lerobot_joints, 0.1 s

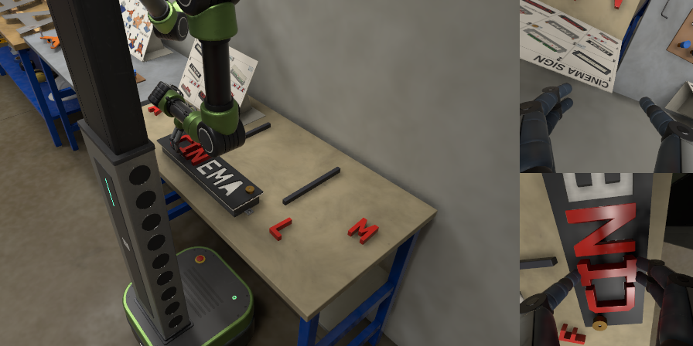R joints -88 -8 98 -40 -89 -92, 164 105 78, 0 -2 -100, -100 0 0, 74, tips 0 -44 145, 12 47 146, -12 47 147. L joints 32 32 92 -41 -107 -122, 517 572 354, 0 0 -100, -31 95 0, 96, tips 0 57 146, 12 -56 147, -12 -56 147. Torso joints 826. Base. Camera -412 -993 961, 49 59 -64, 77 -64 0
{"right_j1.pos": -87.9, "right_j2.pos": -7.9, "right_j3.pos": 97.6, "right_j4.pos": -40.0, "right_j5.pos": -89.0, "right_j6.pos": -91.9, "right_grip.pos": 59, "right_thumb_x.pos": 0.0, "right_thumb_y.pos": -43.9, "right_thumb_z.pos": 144.5, "right_index_x.pos": 11.5, "right_index_y.pos": 47.0, "right_index_z.pos": 146.4, "right_middle_x.pos": -11.5, "right_middle_y.pos": 47.1, "right_middle_z.pos": 146.7, "left_j1.pos": 31.8, "left_j2.pos": 32.0, "left_j3.pos": 91.7, "left_j4.pos": -40.6, "left_j5.pos": -107.3, "left_j6.pos": -122.0, "left_grip.pos": 76, "left_thumb_x.pos": 0.0, "left_thumb_y.pos": 56.9, "left_thumb_z.pos": 145.7, "left_index_x.pos": 11.5, "left_index_y.pos": -55.9, "left_index_z.pos": 146.7, "left_middle_x.pos": -11.5, "left_middle_y.pos": -55.7, "left_middle_z.pos": 146.8, "t1.pos": 826.1, "forward.pos": 0.0, "left.pos": 0.0, "turn_left.pos": 0.0}

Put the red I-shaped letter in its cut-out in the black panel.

{"right_j1.pos": -87.9, "right_j2.pos": -8.2, "right_j3.pos": 97.5, "right_j4.pos": -39.8, "right_j5.pos": -87.9, "right_j6.pos": -91.6, "right_grip.pos": 47, "right_thumb_x.pos": 0.0, "right_thumb_y.pos": -19.9, "right_thumb_z.pos": 141.5, "right_index_x.pos": 11.5, "right_index_y.pos": 26.6, "right_index_z.pos": 144.4, "right_middle_x.pos": -11.5, "right_middle_y.pos": 27.2, "right_middle_z.pos": 144.6, "left_j1.pos": 31.8, "left_j2.pos": 32.0, "left_j3.pos": 91.7, "left_j4.pos": -40.6, "left_j5.pos": -107.3, "left_j6.pos": -122.0, "left_grip.pos": 76, "left_thumb_x.pos": 0.0, "left_thumb_y.pos": 56.9, "left_thumb_z.pos": 145.7, "left_index_x.pos": 11.5, "left_index_y.pos": -56.3, "left_index_z.pos": 146.6, "left_middle_x.pos": -11.5, "left_middle_y.pos": -56.6, "left_middle_z.pos": 146.7, "t1.pos": 826.1, "forward.pos": -0.1, "left.pos": 0.0, "turn_left.pos": 0.0}
